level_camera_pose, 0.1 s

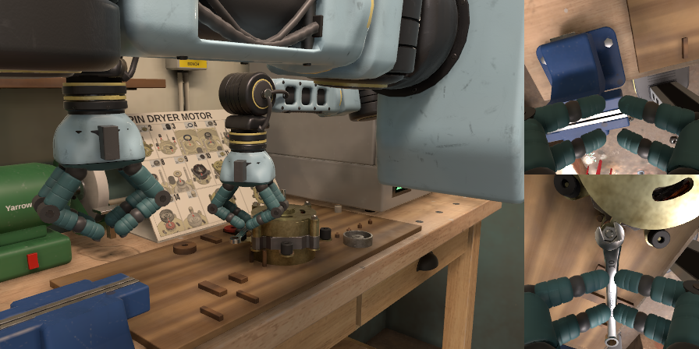R -23 227 732, 0 100 0, 97 0 -25, 3, tips 19 -9 109, 19 10 109, -19 9 109, -19 -9 109. L -165 155 469, 0 100 0, 84 0 54, 10, tips 19 13 109, 19 -13 109, -19 -13 109, -19 13 109. Base. Camera 318, 0 18 98, 100 0 0
R494557433500600500597500475003t500500500i500500500m500500500r500500500 L459539367500600500584500554010t500500500i500500500m500500500r500500500 B500500500

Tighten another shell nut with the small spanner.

R493557433500600500595500470000t500506495i500491494m500492494r500509491 L459539367500600500584500554009m500501499r500499500
